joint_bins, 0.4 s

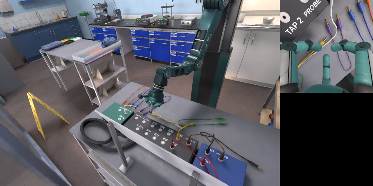R joints 16 18 88 7 -70 138, 530 -162 896, -1 -33 -94, -94 -32 12, 25, tips 0 -21 137, 17 10 136, -18 10 137. Torso joints 759. Base. Camera 1043 224 1503, -59 -54 -60, -59 79 -12

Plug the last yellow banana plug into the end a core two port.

111 119 114 108 146 103 43 128 128 128 128 128 128 128 128 128 128 128 128 128
